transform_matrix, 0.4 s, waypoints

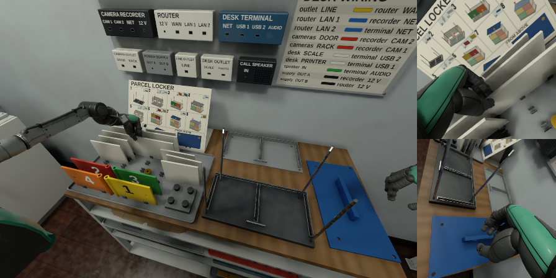R 449 -399 192, 0 0 -100, 50 87 0, 25, tips 15 27 124, 21 67 126, 4 67 125, -12 67 122, -27 70 109. L 555 477 125, 0 0 -100, -99 11 0, 1, tips 16 -39 125, 21 -55 126, 4 -54 125, -13 -52 122, -28 -50 109. Base. Head 15 40. Camera 98 23 614, 72 20 -67, 27 -96 -1
right matrix: -0.866 0.500 -0.001 0.449 0.500 0.866 -0.003 -0.399 0.000 -0.003 -1.000 0.192; gripper: 0.025; thumb: 0.015 0.027 0.124; index: 0.021 0.067 0.126; middle: 0.004 0.067 0.125; ring: -0.012 0.067 0.122; little: -0.027 0.070 0.109
left matrix: -0.107 -0.994 0.001 0.555 -0.994 0.107 0.003 0.477 -0.003 0.000 -1.000 0.125; gripper: 0.001; thumb: 0.016 -0.039 0.125; index: 0.021 -0.055 0.126; middle: 0.004 -0.054 0.125; ring: -0.013 -0.052 0.122; little: -0.028 -0.050 0.109
base: 0.000 0.000 0.000
head: 0.269 0.698

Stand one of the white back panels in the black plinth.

right matrix: -0.866 0.500 -0.001 0.449 0.500 0.866 -0.002 -0.400 0.000 -0.003 -1.000 0.192; gripper: 0.024; middle: 0.004 0.067 0.126
left matrix: -0.142 -0.990 0.002 0.555 -0.990 0.142 -0.003 0.477 0.003 -0.002 -1.000 0.155; gripper: 0.000; thumb: 0.017 -0.059 0.117; index: 0.020 -0.044 0.122; middle: 0.004 -0.051 0.123; ring: -0.012 -0.048 0.121
